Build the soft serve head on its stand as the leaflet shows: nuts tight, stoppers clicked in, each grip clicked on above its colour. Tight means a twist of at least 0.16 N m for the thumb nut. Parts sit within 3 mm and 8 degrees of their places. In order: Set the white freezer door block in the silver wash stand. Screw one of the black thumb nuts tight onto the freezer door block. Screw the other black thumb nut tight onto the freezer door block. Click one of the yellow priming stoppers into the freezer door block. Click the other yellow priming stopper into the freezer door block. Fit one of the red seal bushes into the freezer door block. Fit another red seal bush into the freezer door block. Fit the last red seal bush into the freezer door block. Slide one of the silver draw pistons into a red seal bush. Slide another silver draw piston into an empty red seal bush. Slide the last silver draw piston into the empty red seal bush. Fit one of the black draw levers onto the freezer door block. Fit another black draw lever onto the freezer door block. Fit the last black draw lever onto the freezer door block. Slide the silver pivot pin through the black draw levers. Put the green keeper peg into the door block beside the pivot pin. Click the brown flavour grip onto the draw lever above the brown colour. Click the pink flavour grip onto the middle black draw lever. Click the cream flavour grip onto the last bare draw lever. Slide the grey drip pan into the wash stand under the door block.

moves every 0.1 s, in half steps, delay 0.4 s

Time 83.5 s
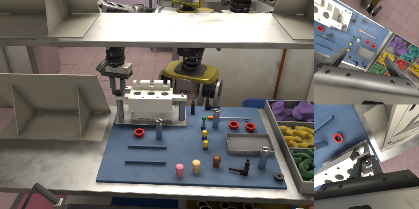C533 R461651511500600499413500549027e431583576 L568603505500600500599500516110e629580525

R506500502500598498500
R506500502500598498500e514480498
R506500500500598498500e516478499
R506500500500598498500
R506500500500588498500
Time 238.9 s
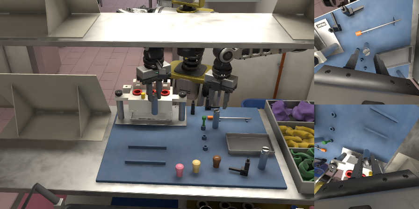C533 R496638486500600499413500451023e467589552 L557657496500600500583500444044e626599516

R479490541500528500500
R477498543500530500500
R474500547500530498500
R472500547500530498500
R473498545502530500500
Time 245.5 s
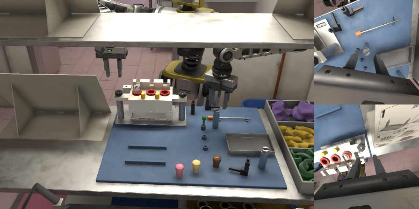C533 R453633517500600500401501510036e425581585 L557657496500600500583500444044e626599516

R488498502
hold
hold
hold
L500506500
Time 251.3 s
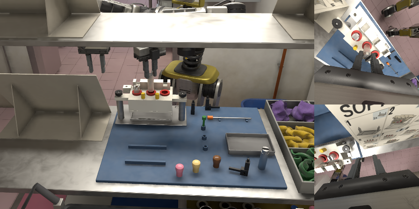C533 R442631519500600500400500507036e423581589 L493634513500600500586500552023e565577513

L500510500
L500510500
L500508500
L500508500
hold
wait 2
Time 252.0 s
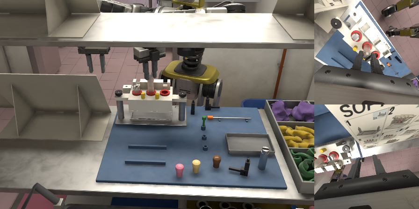C533 R442631519500600500400500507036e423581589 L493636514500600500586500552023e565577512

L500506500
L500514500
L502520500
L502522502
L500522502e498502500
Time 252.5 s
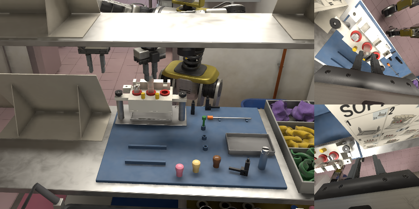C533 R442631519500600500400500507036e423581589 L493637514500600500586500552023e565578512

L498522502
L498522500
L498524500
L500524500
L500524500
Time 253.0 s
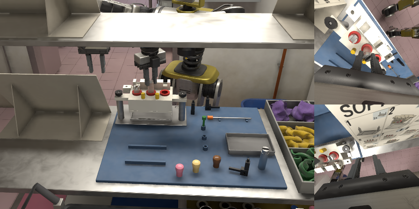C533 R442631519500600500400500507036e423581589 L493642514500600500585500552023e565579512

L500520498
L500516498
L500508500
L500506500
hold
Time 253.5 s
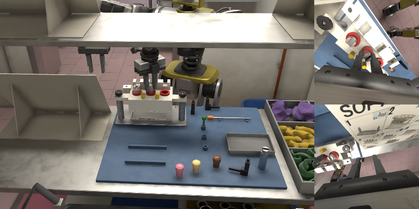C533 R442631519500600500400500507036e423581589 L493649514500600500586500552023e564582511

hold
L500506500500500500515
L500506500500500500511
hold
hold
hold
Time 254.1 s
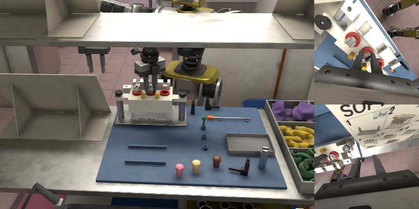C533 R442631519500600500400500507036e423581589 L493650514500600500586500552023e564583510

L500500500
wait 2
L500492500500500500506
L500482502
L500466502
L502458500
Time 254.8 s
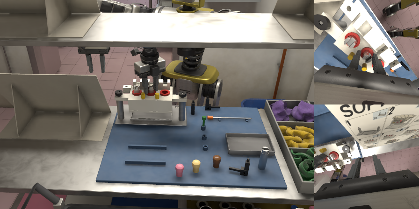C533 R442631519500600500400500507036e423581589 L493651514500600500586500552034e564583510

L508458492500498500500
L517466485
L531480477500498500500
L543494469500496500500
L557502458500492500500
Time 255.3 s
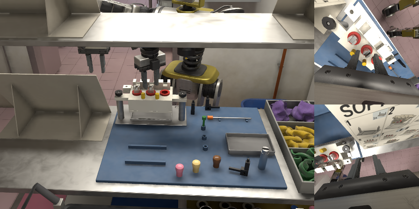C533 R442631519500600500400500507036e423581589 L494642513500600500585500552040e566580511

L570504446500492500500e566500492
L578504440500492500500
L580504439500492500500
L580506437500490498500
L580508437500490498500
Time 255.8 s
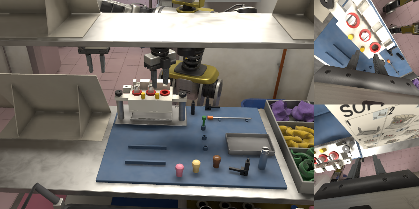C533 R442631519500600500400500507036e423581589 L506640504499600500583500556040e578579509

L578506436500492500500
L578506436500492500500e556512506
L578506436500490498500e550510508
L578506436500490498500e546512507
L580506437500492500500e542514507
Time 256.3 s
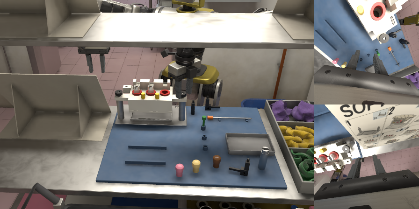C533 R442631519500600500400500507036e423581589 L526641488500600500578500562040e593582508

L582504437500492500500
L582502437498490500500
L580502439498490498500
L582504439500492498500
L580506441500492500500
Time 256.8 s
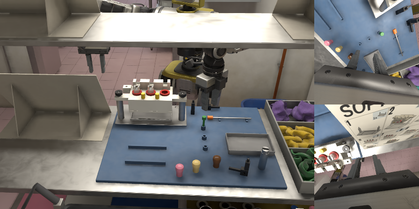C533 R442631519500600500400500507036e423581589 L547643471499600501573500568040e607586510

L576508444500492500500
L568508448500492500500
L558514454500492500500
L549520458498492500500
L541532461498490498500e488510492
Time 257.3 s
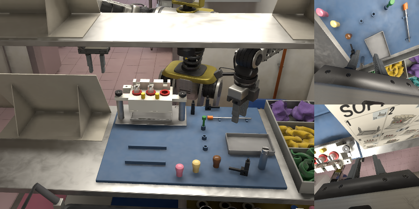C533 R442631519500600500400500507036e423581589 L570644454499600500567500575040e614591511

L533538467498490498500
L525542473500492500500
R500502500 L519540479500492500500
L511530482498494500500
L506520488498496500500
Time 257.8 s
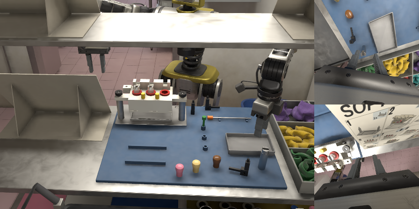C533 R442631519500600500400500507036e423581589 L582650443500600500561500579040e612594509

L504510494
hold
hold
L500506500
L500512500
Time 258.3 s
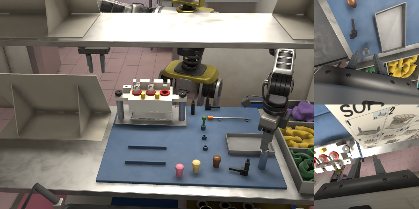C533 R442631519500600500400500507036e423581589 L586658439499600500556500583040e609598507

L500520498
L500526498
L500530498
L502528498
L502522498
L500514498
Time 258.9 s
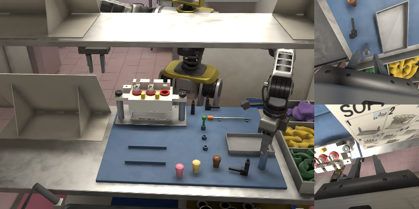C533 R442631519500600500400500507036e423581589 L586661438499600500556500583040e608600507

L500508500
hold
hold
hold
L500500500500500500460
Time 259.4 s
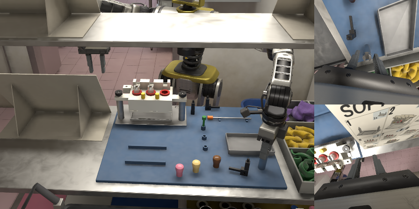C533 R442631519500600500400500507036e423581589 L586667438499600500556501583040e608603506

hold
hold
hold
hold
hold
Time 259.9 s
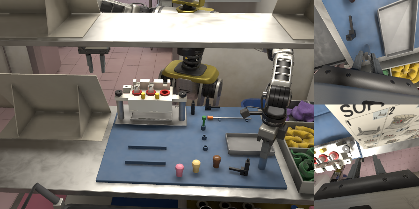C533 R442631519500600500400500507036e423581589 L586667438499600500556501583023e608603506

L500492500
L500482500
L500466500
L498454500
L496442504
L494440510500504500500
L485446522500512500500
L477454533502518500500
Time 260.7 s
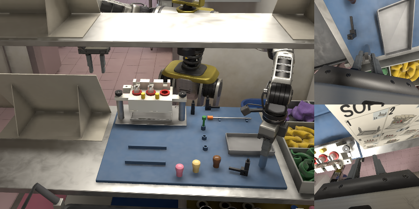C533 R442631519500600500400500507036e423581589 L586662438499600500556501583023e608600507

L469458545502522498500
L464460553500526500500e527472521
L462464557500528500500
L464468557502530500500
L462472555502530500500
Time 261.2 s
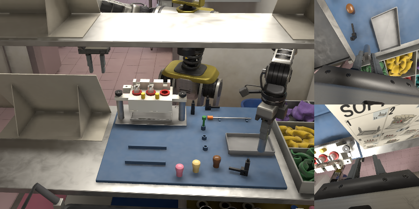C533 R442631519500600500400500507036e423581589 L582648443500600500564500577023e613593510

L462478553500530500500
L462480553500532500500
L460480555502532502500
L458478557502534502500
L458478557500534500500
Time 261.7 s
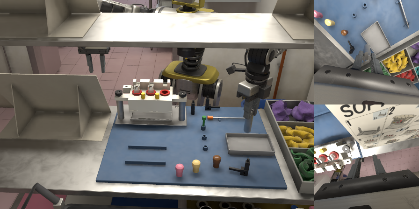C533 R442631519500600500400500507036e423581589 L573640458500600500582500557023e619589514

L458478555500534500500
L458480557502534500500
L458478557502534500500e492480502
L458480557500534500500
L452482556500532500500
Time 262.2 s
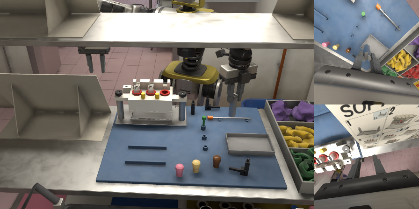C533 R442631519500600500400500507036e423581589 L562634473500600499596500529023e620587516

L446484556500530500500
L436488552500526500500
L426494548500524500500e448478486
L419498543502520500500e436478486
L415498541502518502500e430480488
